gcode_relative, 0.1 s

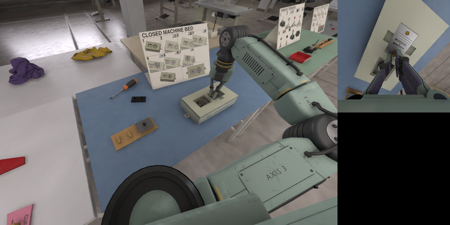R 622 -335 88, 0 0 -100, -64 -77 0, 8. Base. Head -13 51. Camera 230 -18 492, 62 -15 -77, -23 -97 0

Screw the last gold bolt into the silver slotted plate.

G91 G1 X0.0 Y0.0 Z-1.0 A0.0 B0.0 C0.0 S0.0
